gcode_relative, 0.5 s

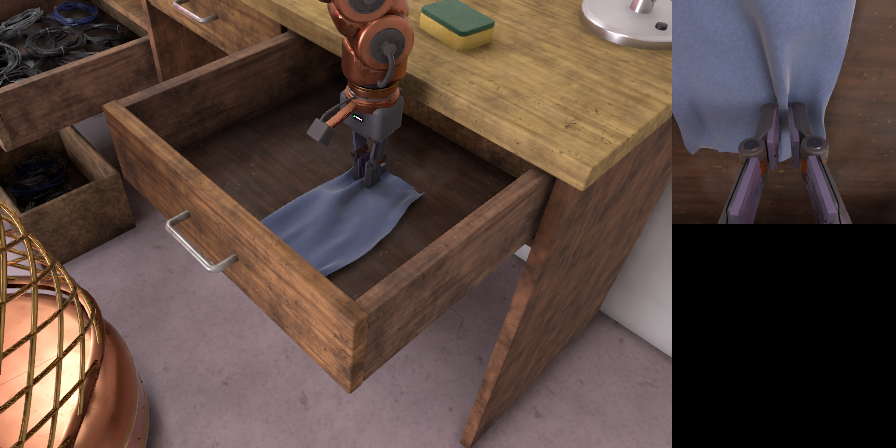R 157 -691 634, 0 0 -100, 65 76 0, 8. Camera -506 -659 1188, 71 1 -71, 3 -100 2

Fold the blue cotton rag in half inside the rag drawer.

G91 G1 X3.3 Y4.6 Z4.0 A0.0 B0.0 C0.0 S7.9
